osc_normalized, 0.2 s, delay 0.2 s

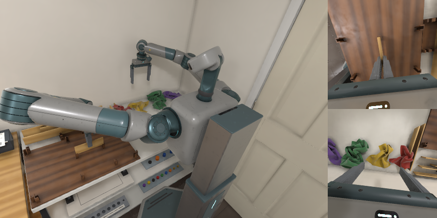R 718 -80 251, 0 0 -100, 0 100 0, 128. L 431 409 72, 0 0 -100, 100 1 0, 7. Base. Camera -352 576 855, 63 -55 -56, -59 -80 12

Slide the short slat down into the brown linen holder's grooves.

[0.000, 0.000, 0.000, 0.000, 0.000, 0.000, -1.00, 0.000, -0.002, -0.034, 0.000, 0.000, 0.000, 1.00, 0.000, 0.000, 0.000]
